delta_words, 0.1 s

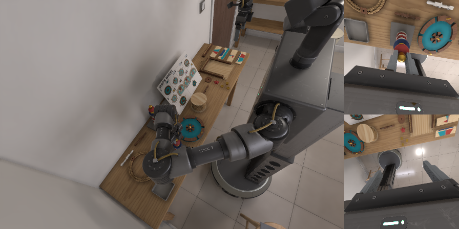R 307 615 910, 0 100 0, 49 0 87, 110. L -100 880 383, 1 100 0, 56 -1 83, 21. Base. Camera 1118, -12 84 53, 99 14 0

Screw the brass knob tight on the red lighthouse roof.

R right 1 L up 1 cw 26 close 11 B500500500
